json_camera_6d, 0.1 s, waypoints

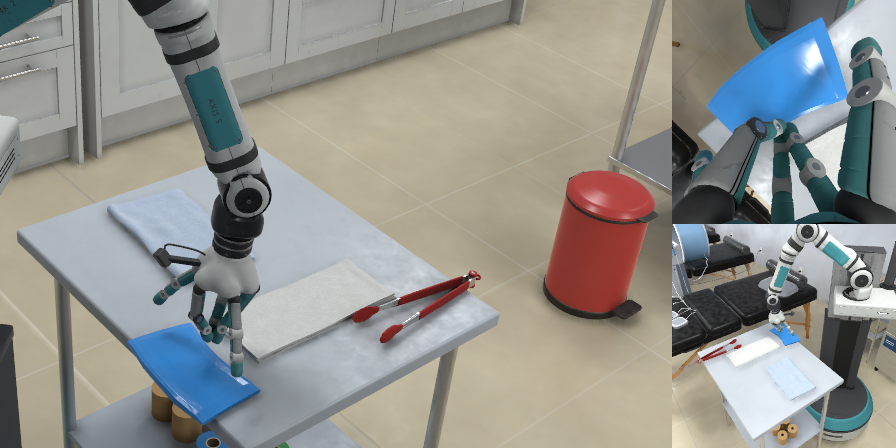R -189 167 1731, -22 87 44, 73 -15 67, 0, tips 0 -9 147, 102 -33 138, 6 1 149, -6 1 149, -102 -33 138. Camera 1179, 9 -83 -55
{"arm": {"position": [-0.189, 0.167, 1.731], "rotation": [-0.649, -0.472, 0.596, 0.726, -0.153, 0.670], "gripper": 0.000, "thumb": [0.000, -0.009, 0.147], "index": [0.102, -0.033, 0.138], "middle": [0.006, 0.001, 0.149], "ring": [-0.006, 0.001, 0.149], "little": [-0.102, -0.033, 0.138]}}

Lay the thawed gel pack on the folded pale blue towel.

{"arm": {"position": [-0.192, 0.163, 1.731], "rotation": [-0.642, -0.480, 0.598, 0.745, -0.208, 0.634], "gripper": 0.017, "thumb": [0.000, -0.028, 0.149], "index": [0.106, -0.034, 0.135], "middle": [0.016, 0.018, 0.153], "ring": [-0.016, 0.018, 0.153], "little": [-0.106, -0.034, 0.134]}}
